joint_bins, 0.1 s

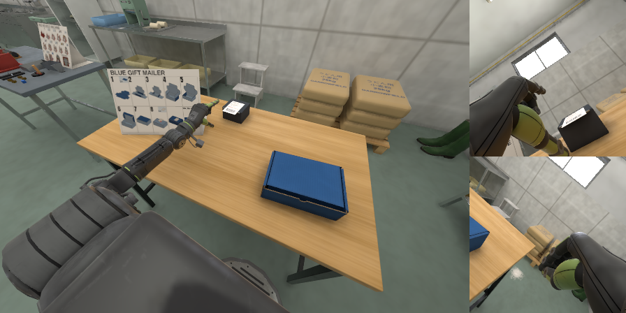R joints 109 101 -106 122 93 -27 -5, 450 -355 216, 46 21 -86, 79 35 51, 0, tips 14 49 122, 22 52 125, 4 50 124, -13 51 122, -28 53 109. L joints 0 51 0 92 40 8 12, 574 447 124, 88 -6 -47, -47 1 -88, 70, tips 15 12 123, 15 -104 124, 6 -43 74, -10 -40 66, -21 -39 60. Torso joints 350. Base. Head 31 49. Camera 87 41 536, 56 34 -75, 52 -85 0

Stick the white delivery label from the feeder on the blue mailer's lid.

128 128 128 128 128 128 128 1 128 128 128 128 128 128 128 128 128 128 128 128 128 128 128 135 126 120 120 126 133 129 138 128 125 128 128 130 128 128 128 128 128 128 128 128 128 128 128 128 128 128 128 128
